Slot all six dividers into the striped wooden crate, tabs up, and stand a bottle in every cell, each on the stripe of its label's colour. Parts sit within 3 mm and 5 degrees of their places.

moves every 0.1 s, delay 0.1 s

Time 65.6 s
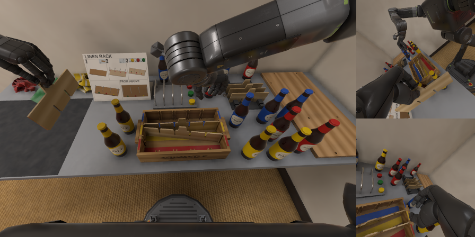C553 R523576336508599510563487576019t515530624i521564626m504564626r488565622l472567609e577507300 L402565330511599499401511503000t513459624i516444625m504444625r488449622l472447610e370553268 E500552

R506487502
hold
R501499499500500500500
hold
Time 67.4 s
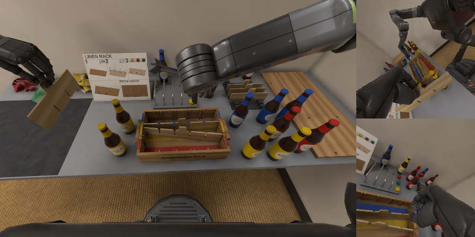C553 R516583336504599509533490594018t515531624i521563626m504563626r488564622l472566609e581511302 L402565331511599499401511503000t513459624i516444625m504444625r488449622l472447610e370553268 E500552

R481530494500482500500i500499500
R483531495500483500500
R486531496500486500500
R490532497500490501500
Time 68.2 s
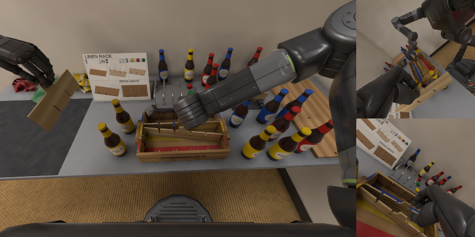C553 R505608333501600509501491600015t515532624i521562626m504562626r488563622l472565609e575526310 L402565330511599499401511503000t513459624i516444625m504444625r488449622l472447610e370553268 E500552

R501525499
R501517498
R501508499
hold
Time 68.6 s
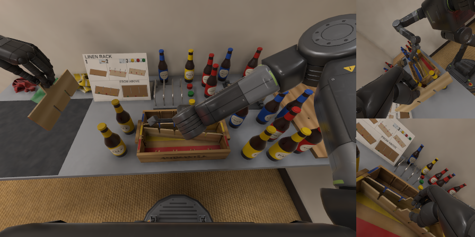C553 R504619333501599510500490599015t515532624i521562626m504562626r488563622l472565609e572533313 L402565331511599499401511503000t513459624i516444625m504444625r488449622l472447610e370553267 E500552

hold
hold
R501502499
R501505499
R502508498
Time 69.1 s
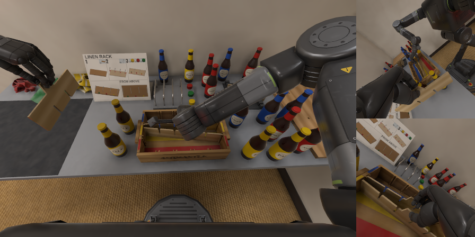C553 R504620333501599510500490599015t515532624i521562626m504562626r488563622l472565609e571534313 L402565331511599499401511503000t513459624i516444625m504444625r488449622l472447610e370553268 E500552

R502510498
R501511498
R501511498
R501509498
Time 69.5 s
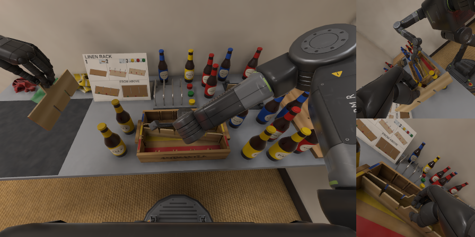C553 R504625333501599510500490599015t515532624i521562626m504562626r488563622l472565609e571537314 L402565331511599499401511503000t513459624i516444625m504444625r488449622l472447610e370553268 E500552

R501507499 Lt503477490
hold
hold
hold
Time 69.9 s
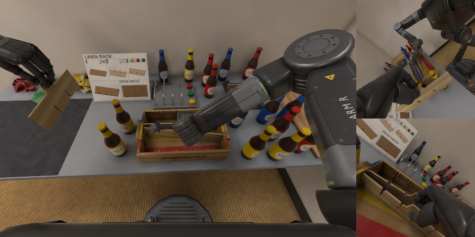C553 R504627333501599510500490599015t515532624i521562626m504562626r488563622l472565609e570539314 L402565331511599499401511503000t513459624i516445625m504444625r488449622l472447610e370553268 E500552

Rt500503500i500497500m500497500r500497500l500497500
R500499499t500505499i500497499m500498499r500493500l500493500e502505501
Rt500502500i500497500m500498500r500498500l500498500 Le500500500
Rt500504500i500495500m500495500r500494500l500495500
Rr500494500l500495500
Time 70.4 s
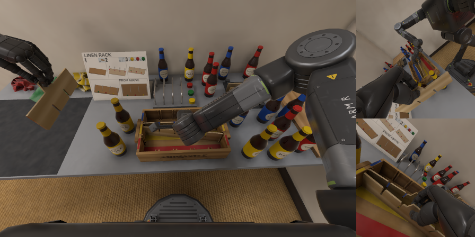C553 R504626332501599510500490600010t515535624i521559625m504560625r488559622l472561609e571540314 L402565330511599499401511503000t513459624i516445625m504444625r488449622l472447610e370553268 E500552

Rt500504500i500494500m500495500
Rt500504500i500499500m500495500r500495499l501495500
Rt500503499i499497499m500499499r500496500l501495500
Rt501513495i499492496m500497498
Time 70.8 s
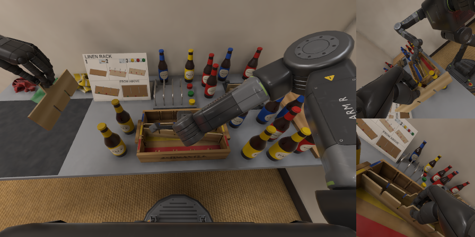C553 R504627333501599510500490599002t515538625i521556626m504554626r488551622l472554609e570540314 L402565330511599499401511503000t513459624i516445625m504444625r488449622l472447610e370553268 E500552

Rt503524489i499486494m500495496l500498500
Rt503528487i499484493m500493496
Rt503526488
Ri498483493m501492497
hold
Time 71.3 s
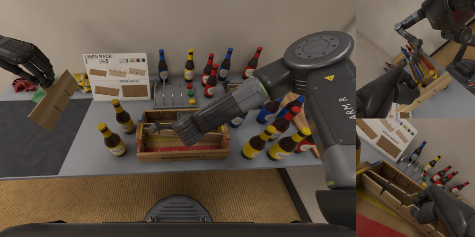C553 R504627332501599510501490599000t516541623i522555626m504555625r488549622l472551609e570540314 L402565330511599499401511503000t513459624i516445625m504444625r488449622l472447610e370553268 E500552

hold
R501495499
R501490499
R501485499
